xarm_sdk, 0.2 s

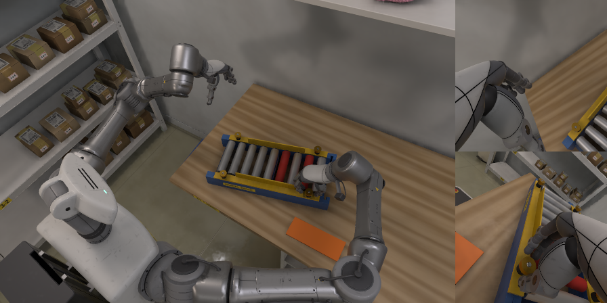R 587 -317 93, 0 0 -100, -14 99 0, 36, tips 14 25 134, 25 77 135, 7 76 135, -11 44 72. L 641 68 348, 0 0 -100, -100 0 0, 104, tips 9 10 133, 25 -112 135, 7 -113 135, -11 -113 131. Base. Camera 59 -505 1103, 41 43 -80, 59 -80 -12
right.set_servo_cartesian([587.0, -316.6, 93.1, 179.9, -0.1, -171.9])
right.set_gripper_position(291)
right.move_thumb(14.3, 24.5, 133.9)
right.move_index(25.4, 76.5, 135.2)
right.move_middle(6.9, 76.0, 135.0)
right.move_ring(-10.6, 43.8, 71.7)
left.set_servo_cartesian([640.6, 67.6, 348.0, 179.9, 0.1, -90.0])
left.set_gripper_position(850)
left.move_thumb(8.8, 9.9, 133.1)
left.move_index(24.9, -112.5, 134.8)
left.move_middle(6.5, -112.6, 135.3)
left.move_ring(-11.4, -113.2, 131.3)
base.move(0.0, 0.0, 0.0)

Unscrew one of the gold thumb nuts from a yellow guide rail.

right.set_servo_cartesian([586.7, -316.5, 93.1, 179.9, -0.1, -171.8])
right.set_gripper_position(236)
right.move_thumb(15.1, 27.0, 133.9)
right.move_index(25.5, 72.7, 135.2)
right.move_middle(6.8, 71.6, 135.0)
right.move_ring(-10.6, 43.8, 71.8)
left.set_servo_cartesian([640.8, 67.4, 347.9, 179.9, 0.1, -90.0])
